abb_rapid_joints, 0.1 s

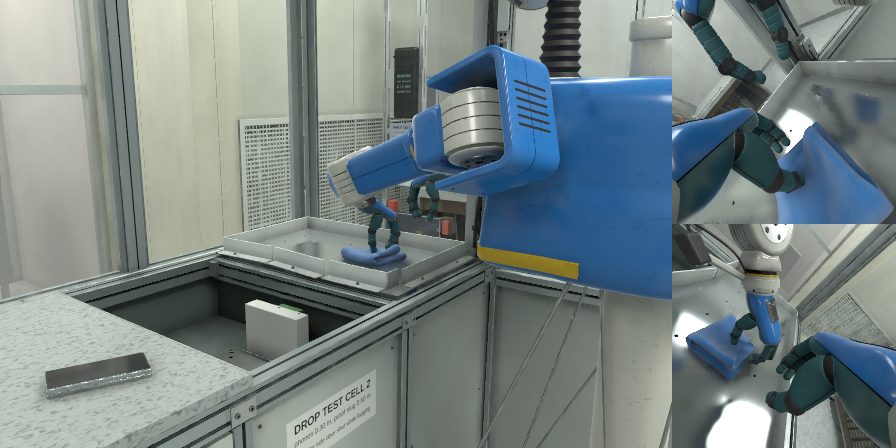R joints 9 20 2 139 9 -109 22, 465 -265 118, 5 -1 -100, 98 -21 5, 30, tips 15 24 124, 21 69 125, 4 70 125. L joints 74 0 -63 43 94 -63 -57, 554 -209 28, 1 3 -100, 22 97 3, 44, tips 15 -18 125, 21 -77 126, 4 -76 125. Torso joints 567. Base. Camera -297 1019 418, 62 -75 -21, -77 -63 -1
T_ROB_R: MoveAbsJ [9.2,19.7,2.0,139.0,9.3,-108.9,22.4], vmax, fine, tool0;
T_ROB_R: g_MoveTo 30.2;
T_ROB_R: Set_thumb [15.2,24.1,124.1];
T_ROB_R: Set_index [21.1,69.0,125.1];
T_ROB_R: Set_middle [4.2,69.5,125.4];
T_ROB_L: MoveAbsJ [73.5,0.0,-62.5,43.3,94.5,-63.1,-57.1], vmax, fine, tool0;
T_ROB_L: g_MoveTo 43.7;
T_ROB_L: Set_thumb [15.3,-17.6,124.9];
T_ROB_L: Set_index [21.3,-76.8,125.7];
T_ROB_L: Set_middle [3.9,-75.9,124.7];
Set_torso [566.9];
Set_base [0.0,0.0,0.0];

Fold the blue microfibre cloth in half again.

T_ROB_R: g_MoveTo 30.7;
T_ROB_R: Set_thumb [15.4,23.6,124.8];
T_ROB_R: Set_index [21.1,69.1,125.1];
T_ROB_R: Set_middle [4.2,69.4,125.5];
T_ROB_L: MoveAbsJ [73.6,-0.4,-62.5,42.9,94.5,-63.0,-57.2], vmax, fine, tool0;
T_ROB_L: g_MoveTo 33.5;
T_ROB_L: Set_thumb [15.3,-23.6,124.8];
T_ROB_L: Set_index [21.4,-70.8,125.7];
T_ROB_L: Set_middle [3.9,-71.9,125.7];
Set_base [0.0,-0.1,0.0];
